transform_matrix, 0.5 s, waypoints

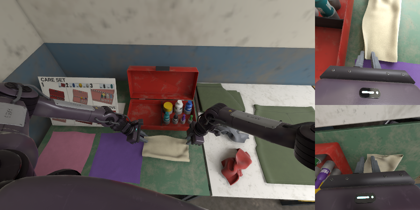R 485 -46 25, -7 25 -97, -97 -26 0, 20. L 428 187 21, 15 -56 -82, -96 -27 1, 20. Base. Head 17 52. Camera 129 24 757, 59 18 -79, 30 -96 0
right matrix: 0.252 -0.965 -0.070 0.485 -0.932 -0.262 0.250 -0.046 -0.259 0.002 -0.966 0.025; gripper: 0.020
left matrix: 0.222 -0.964 0.148 0.428 -0.788 -0.266 -0.555 0.187 0.575 0.007 -0.818 0.021; gripper: 0.020
base: 0.000 0.000 0.000
head: 0.300 0.902

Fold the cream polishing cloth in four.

right matrix: 0.254 -0.965 -0.068 0.496 -0.933 -0.263 0.246 -0.045 -0.256 0.001 -0.967 0.045
left matrix: 0.209 -0.966 0.150 0.432 -0.794 -0.257 -0.551 0.193 0.571 -0.004 -0.821 0.041
head: 0.314 0.896
